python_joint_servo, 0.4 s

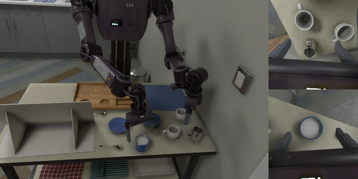R joints 49 -10 -36 42 -47 -65 56, 619 78 79, 24 11 -97, 43 -90 0, 110. L joints 27 15 -11 83 48 -115 29, 553 302 144, 0 0 -100, -94 35 0, 110. Torso joints 830. Base. Camera 1207 -46 758, -81 11 -58, 8 99 7
right.servo_j([0.859, -0.182, -0.634, 0.727, -0.818, -1.135, 0.974])
right.gripper.move(0.110)
left.servo_j([0.471, 0.253, -0.199, 1.445, 0.832, -2.001, 0.502])
left.gripper.move(0.110)
torso.move(0.830)
base.move(0.000, 0.000, 0.000)

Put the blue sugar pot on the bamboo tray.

right.servo_j([0.845, -0.166, -0.687, 0.744, -0.757, -1.078, 0.960])
left.servo_j([0.471, 0.253, -0.199, 1.444, 0.832, -2.000, 0.502])
